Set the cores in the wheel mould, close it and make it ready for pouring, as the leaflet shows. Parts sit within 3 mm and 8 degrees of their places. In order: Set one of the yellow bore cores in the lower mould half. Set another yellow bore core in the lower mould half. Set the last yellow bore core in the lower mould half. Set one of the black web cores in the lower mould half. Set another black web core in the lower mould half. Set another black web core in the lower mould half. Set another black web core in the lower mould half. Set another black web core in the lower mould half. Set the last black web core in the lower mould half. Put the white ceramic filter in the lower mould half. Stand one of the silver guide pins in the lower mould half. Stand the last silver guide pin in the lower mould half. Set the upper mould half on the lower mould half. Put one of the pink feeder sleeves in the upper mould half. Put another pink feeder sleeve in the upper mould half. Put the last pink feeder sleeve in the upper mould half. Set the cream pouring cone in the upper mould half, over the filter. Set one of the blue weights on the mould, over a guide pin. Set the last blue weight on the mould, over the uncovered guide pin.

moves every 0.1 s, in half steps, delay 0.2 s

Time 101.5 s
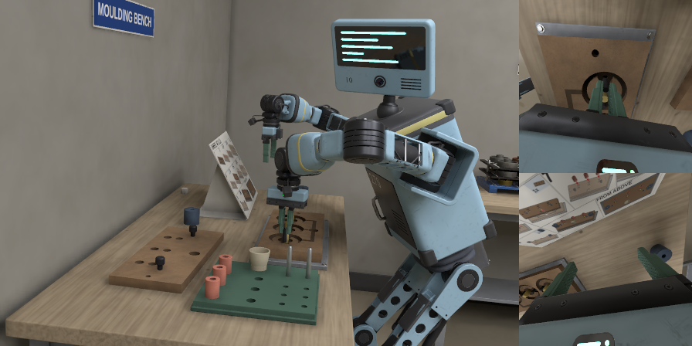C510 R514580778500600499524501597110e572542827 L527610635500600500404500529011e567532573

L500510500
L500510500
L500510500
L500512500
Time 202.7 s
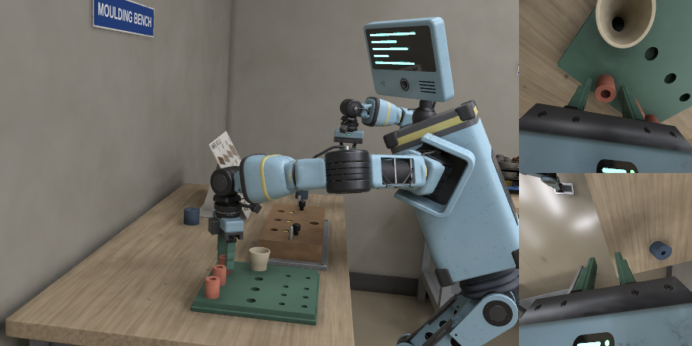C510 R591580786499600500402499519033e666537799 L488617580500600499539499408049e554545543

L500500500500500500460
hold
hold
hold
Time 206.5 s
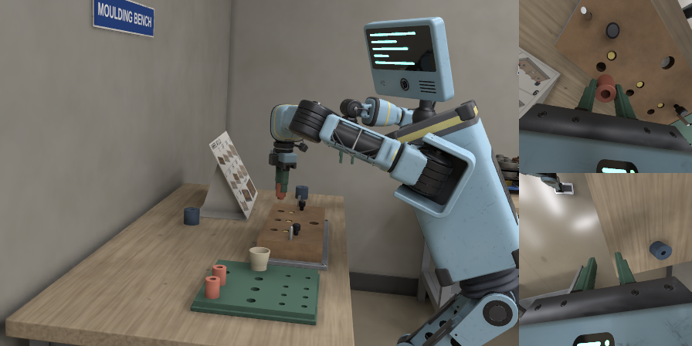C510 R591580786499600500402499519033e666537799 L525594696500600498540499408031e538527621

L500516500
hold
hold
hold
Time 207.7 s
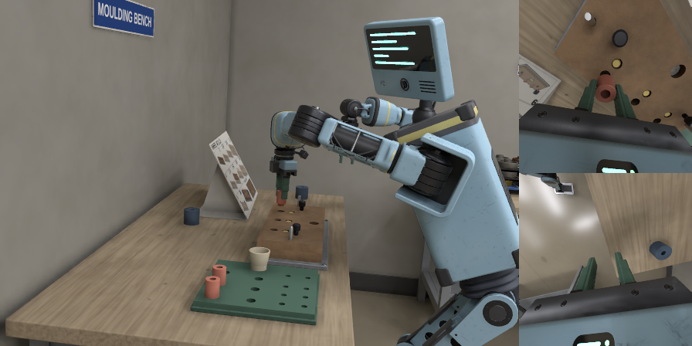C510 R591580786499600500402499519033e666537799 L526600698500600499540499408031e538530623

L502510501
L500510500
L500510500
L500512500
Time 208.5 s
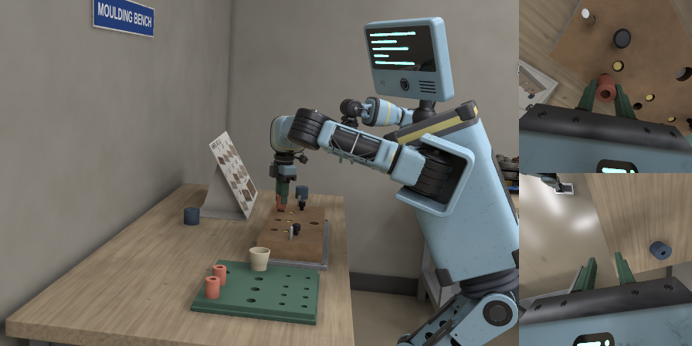C510 R591580786499600500402499519033e666537799 L526604698500600499539499408031e538532624

L498510499
L498510499
L498508499
hold
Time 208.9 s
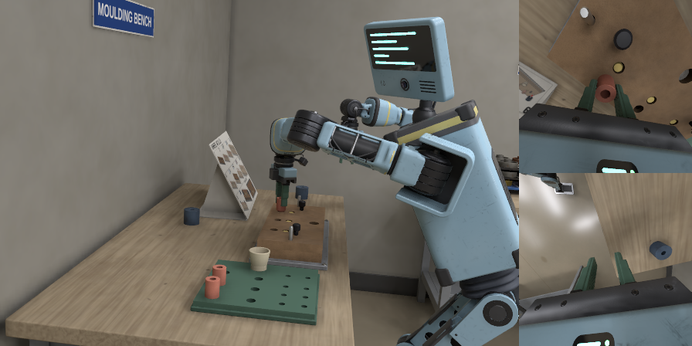C510 R591580786499600500402499519033e666537799 L526606698500600499539499408031e537533624

hold
L498502499500500500514
L498502499500500500511
hold
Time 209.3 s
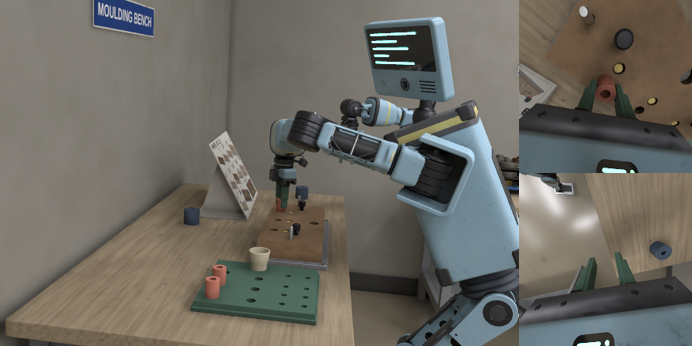C510 R591580786499600500402499519033e666537799 L526607698500600499539500408031e537533624

hold
L502498501
L502488501
L500476500
L500464497
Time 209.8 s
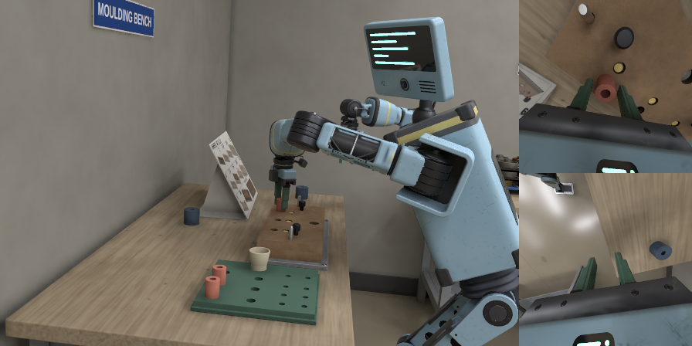C510 R591580786499600500402499519033e666537799 L526607698500600499539499408045e537533624

L499456492
L492460471
L484472442500500500507
L475482418e491480423
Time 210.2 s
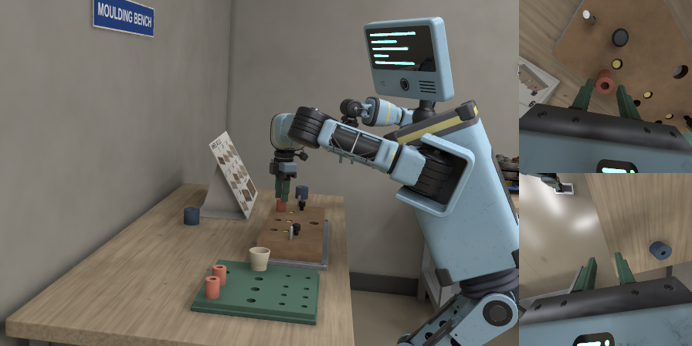C510 R591580786499600500402499519033e666537799 L526600698500600499540500408042e538530622

L471490402e494482410
L470494394
L469498393
L470500394
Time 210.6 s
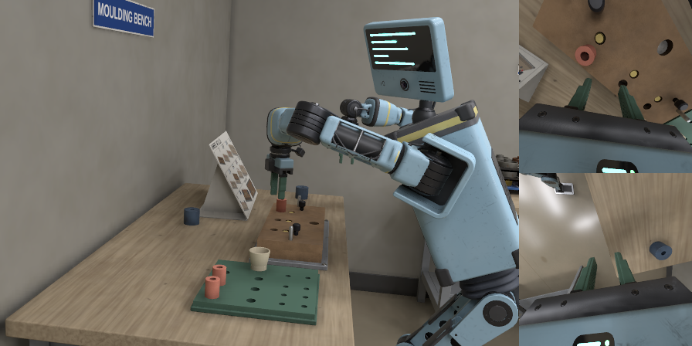C510 R591580786499600500402499519033e666537799 L521595681499600500540500408049e536526607

L471500397
L470500394
L470500394e520506415
L469500393e525506418
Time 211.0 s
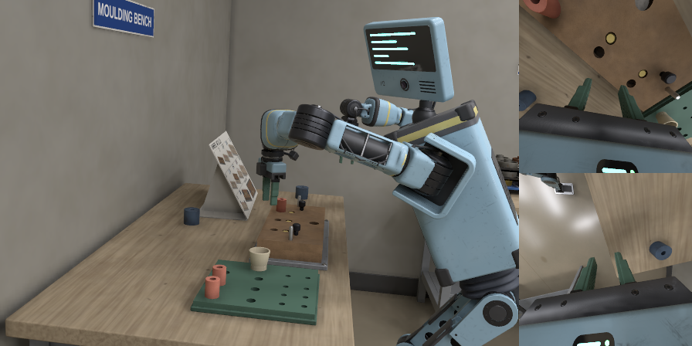C510 R591580786499600500402499519033e666537799 L514595658499600500540500408049e537527585

L469500396
L469500396
L469500396
L470500394
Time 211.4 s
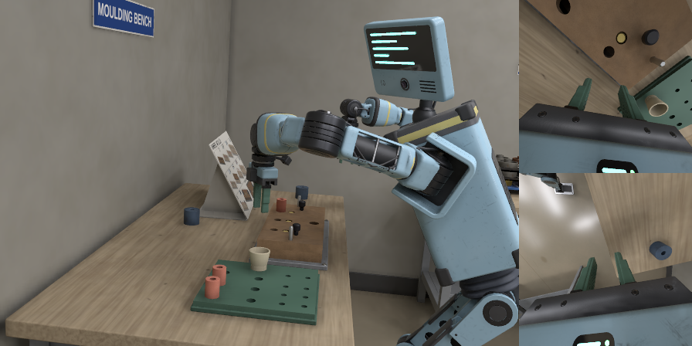C510 R591580786499600500402499519033e666537799 L507595635500600500540500408049e542529567

L470500394e535516441
L469500396e533512450
L469500396500502500500
L469498396
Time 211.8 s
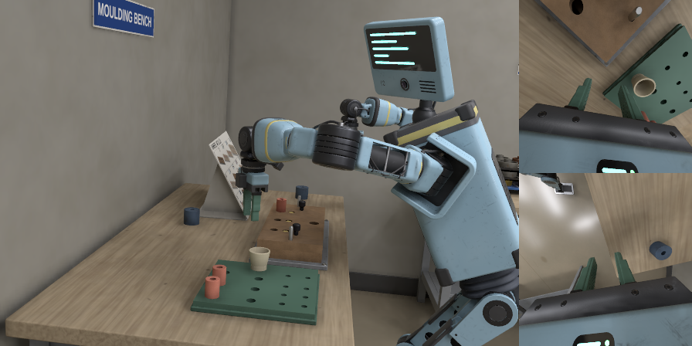C510 R591580786499600500402499519033e666537799 L501595612500600499540500408049e549533552

L468502394
L469502396
L471504397
L469512396
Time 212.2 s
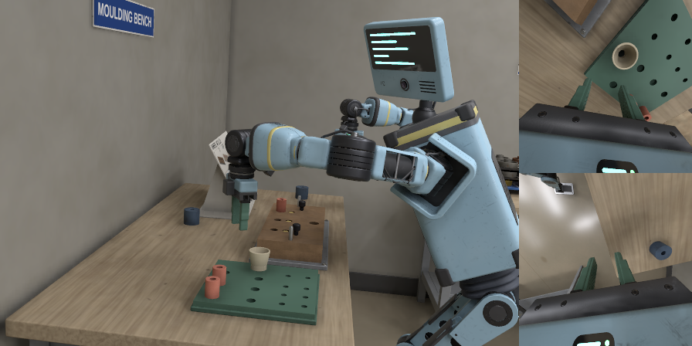C510 R591580786499600500402499519033e666537799 L494595589500600500539500408049e556538543

L471524402e511508489
L479542426
L485552453
L493550477
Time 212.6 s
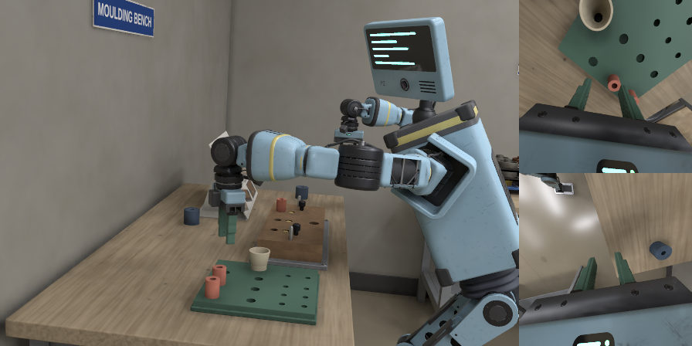C510 R591580786499600500402499519033e666537799 L487597567500600499539499408049e559541539

L496534495
L500518500
hold
hold
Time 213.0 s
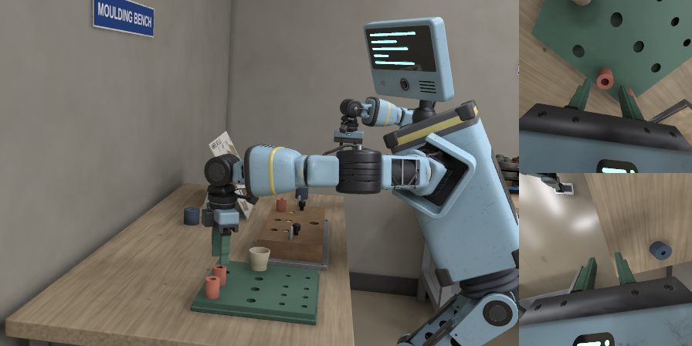C510 R591580786499600500402499519033e666537799 L485607561500600499539499408049e559544539

hold
hold
L499508502
L499518502
L500530500
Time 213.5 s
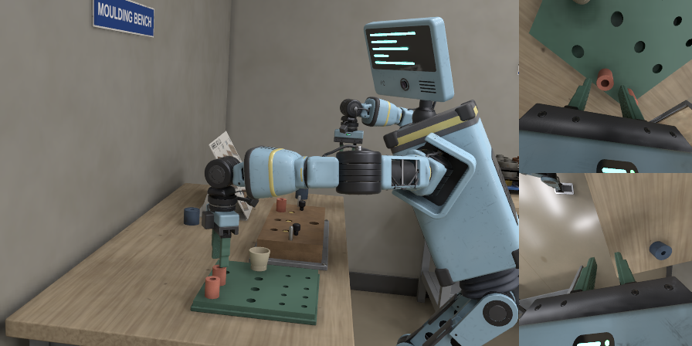C510 R591580786499600500402499519033e666537799 L485608561500600499539499408049e559544539

L500536500
L500534500
L500524500
L500512500
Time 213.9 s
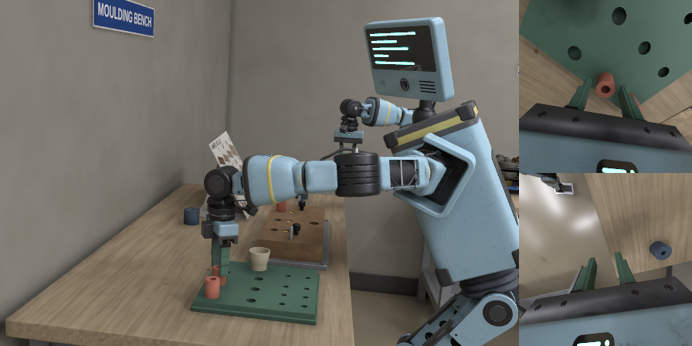C510 R591580786499600500402499519033e666537799 L485615561500600499539499408049e558545539

hold
hold
L500500500500498500460
L500500500500498500460
L500500500500500500460
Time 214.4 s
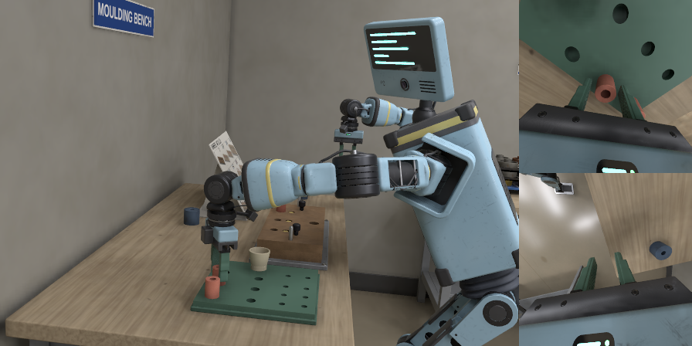C510 R591580786499600500402499519033e666537799 L485617561500600499539499408049e558546539

L500500500500500500468
hold
hold
L500488500
L502474501
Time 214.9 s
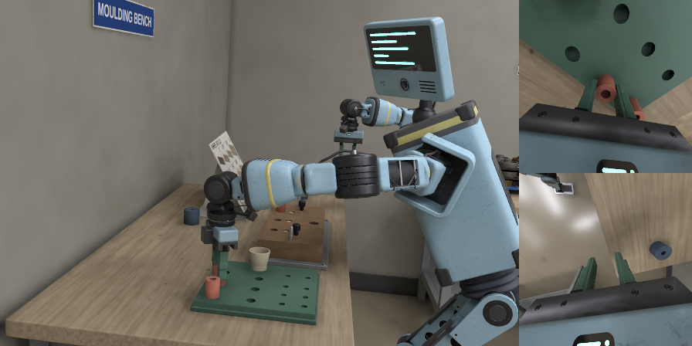C510 R591580786499600500402499519033e666537799 L485617561500600499539499408031e558546539

L502452504
L504436511500502500500
L510422530
L518422552
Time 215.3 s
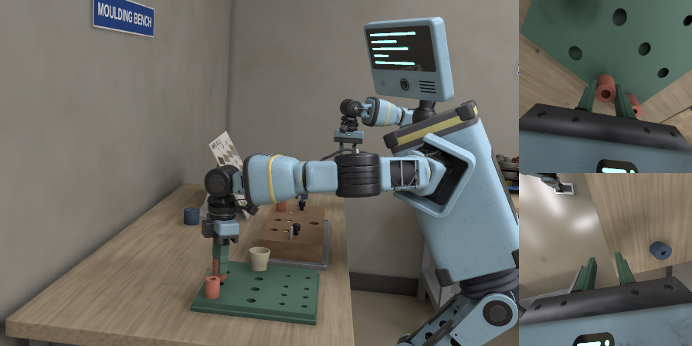C510 R591580786499600500402499519033e666537799 L486611561500600499540499408031e559545539

L526438575
L531462592
L532482600
L535494602
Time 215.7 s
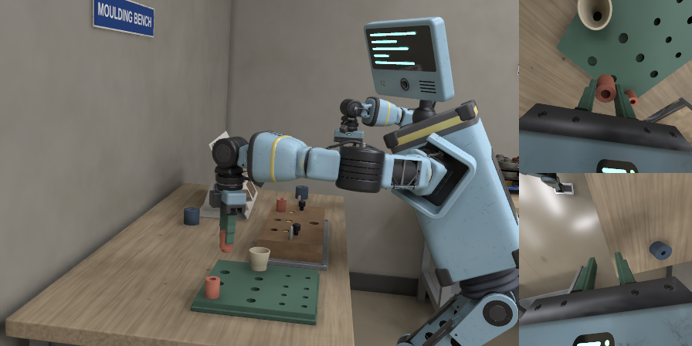C510 R591580786499600500402499519033e666537799 L489596572499600499539499408031e559542539

L535500602
L535500602e476478532
L535500602
L532498603
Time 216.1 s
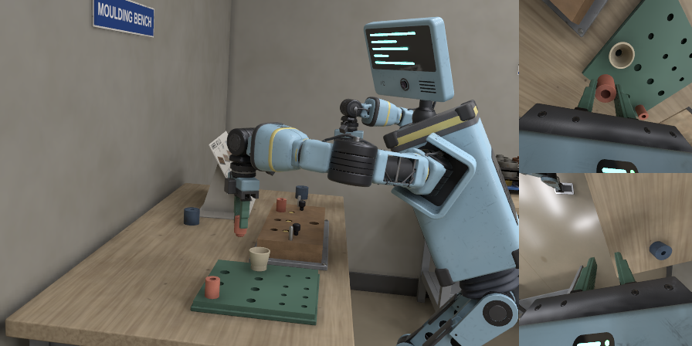C510 R591580786499600500402499519033e666537799 L496594594499600499539499408031e555539543

L534500604
L535500602
L535500602
L533500601e468476568
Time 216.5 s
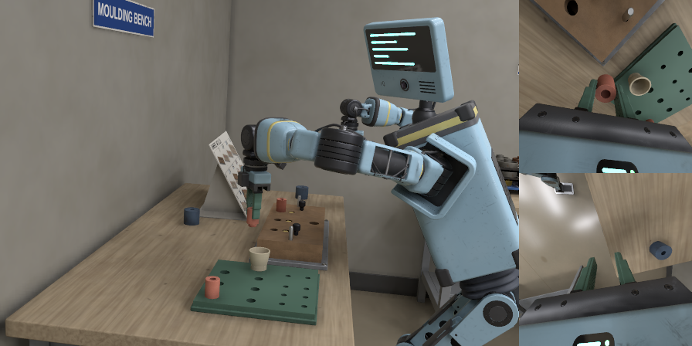C510 R591580786499600500402499519033e666537799 L504594616499600499539499408031e548535553

L533500601
L533500601
L535502602
L534502604
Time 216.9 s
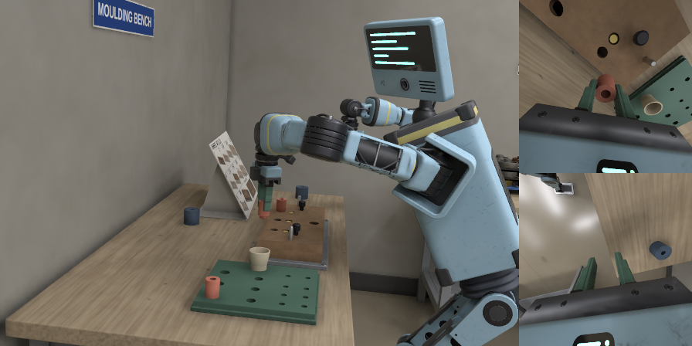C510 R591580786499600500402499519033e666537799 L511593638499600499539500408031e541530567

L532506600e482490589
L531514592e487492586
L522522567
L513530543
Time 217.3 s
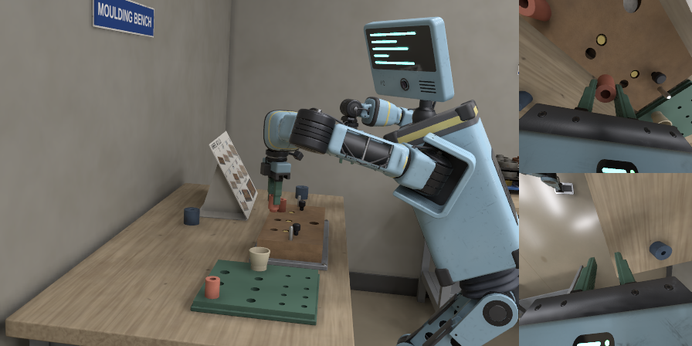C510 R591580786499600500402499519033e666537799 L519594661500600500539500408031e536528586

L505532519
L502526504
L500514500
L500506500
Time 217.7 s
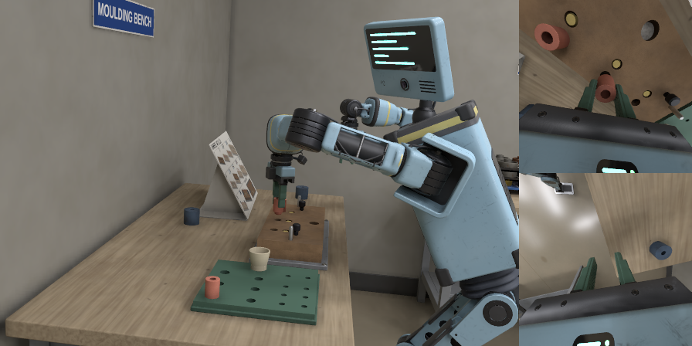C510 R591580786499600500402499519033e666537799 L522600671500600500539500408031e535530596

hold
hold
hold
L500502500
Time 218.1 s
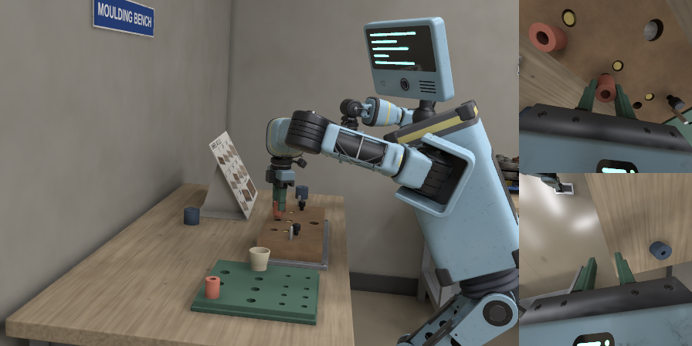C510 R591580786499600500402499519033e666537799 L523602671499600500539500408031e534531596

L500506500
L500510500
L500510500
L500510500
L500510500
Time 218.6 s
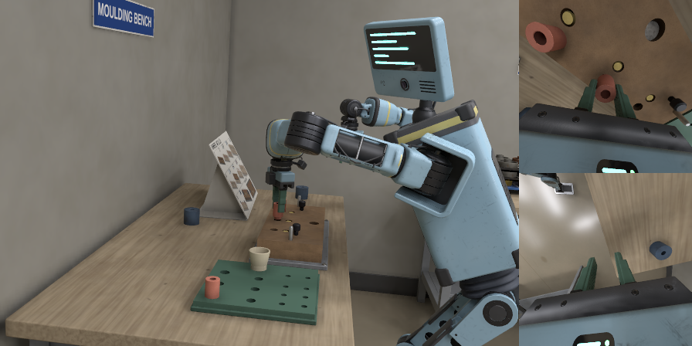C510 R591580786499600500402499519033e666537799 L523604671500600500539500408031e534531596

L500510500
L498510499
L498508499
hold
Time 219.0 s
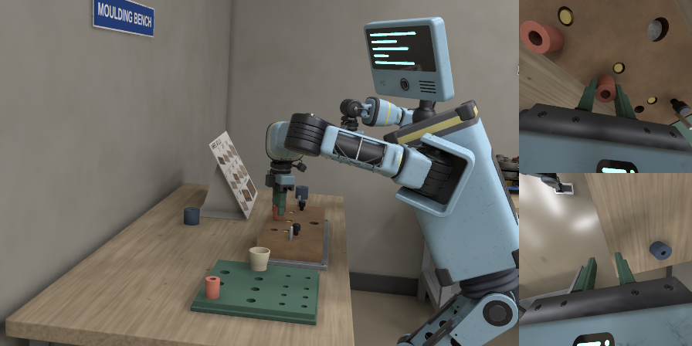C510 R591580786499600500402499519033e666537799 L523606671500600500539500408031e534533596

hold
L500500500500500500514
L500500500500500500511
hold
hold
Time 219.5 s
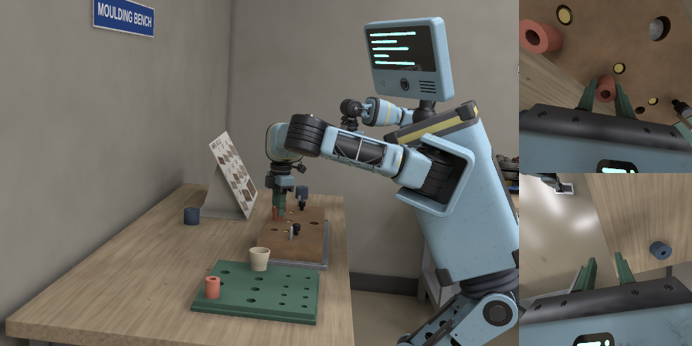C510 R591580786499600500402499519033e666537799 L522607671500600500539500408037e534533596

L500498500
L500488500
L500476500
L501464498
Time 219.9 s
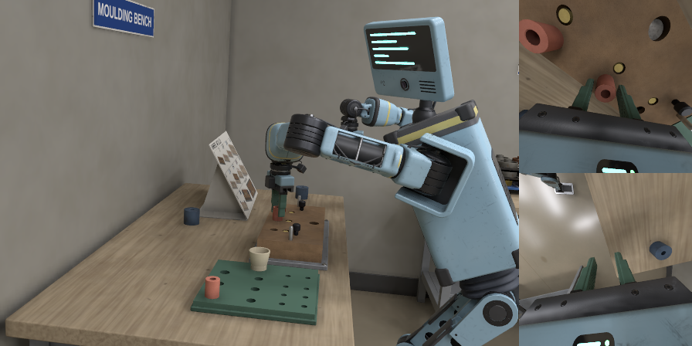C510 R591580786499600500402499519033e666537799 L522606671500600500539500408042e534533596

L499458492
L490462467
L482472438500500500507
L474482415
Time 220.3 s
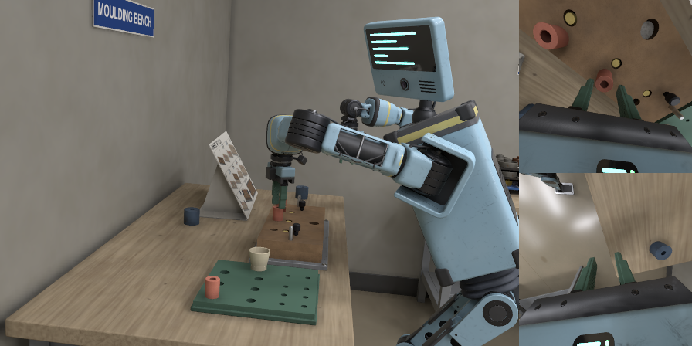C510 R591580786499600500402499519033e666537799 L522599670499600500539500408042e535530595

L471490400e519498416
L469496393
L469498393
L467500392
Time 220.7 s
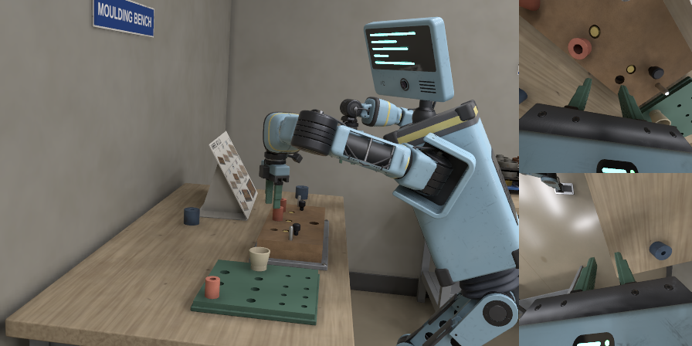C510 R591580786499600500402499519033e666537799 L516595650499600500539501408049e538529579

L468500394
L468500394e536514430
L469500393
L469500393
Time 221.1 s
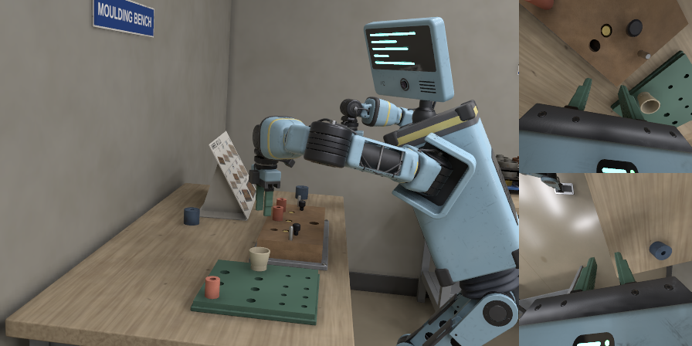C510 R591580786499600500402499519033e666537799 L509595627499600500539500408049e544533560

L467502392
L466500393
L468500394
L469500393e531512466
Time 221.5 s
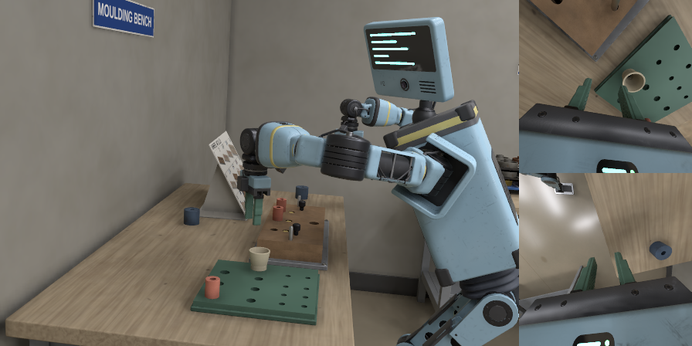C510 R591580786499600500402499519033e666537799 L502595604500600500539500408049e553537547

L469500393
L468500394
L468502394
L468502394
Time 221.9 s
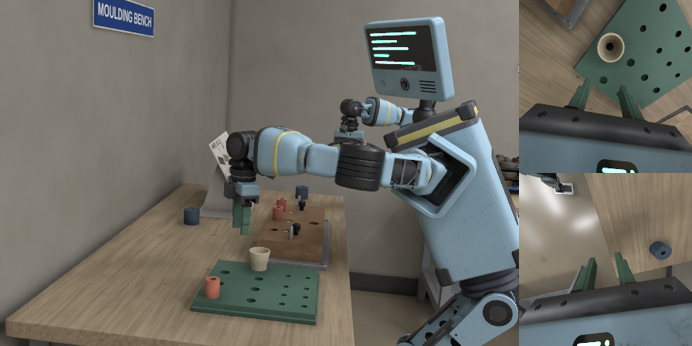C510 R591580786499600500402499519033e666537799 L495595580500600500539500408049e560541539

L467504392499498502500
L468512394
L470524401
L476540423e490502510
